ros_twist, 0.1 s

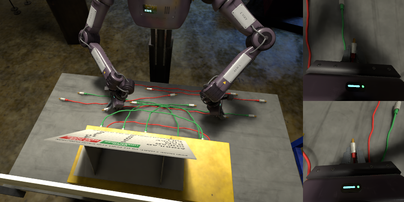R 425 -240 25, 25 -59 -77, -92 -39 0, 16. L 381 406 24, 7 56 -82, 99 -12 0, 16. Base. Camera 936 102 956, -54 -9 -84, -15 99 -1

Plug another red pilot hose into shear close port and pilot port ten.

right_twist: {linear: {x: -0.196, y: -0.063, z: 0.070}, angular: {x: -0.02, y: -0.02, z: 0.05}}
right_gripper: {position: 0.000}
left_twist: {linear: {x: -0.108, y: -0.051, z: 0.070}, angular: {x: -0.02, y: 0.00, z: -0.50}}
left_gripper: {position: 0.000}
cmd_vel: {linear: {x: 0.004, y: 0.000}, angular: {z: 0.00}}
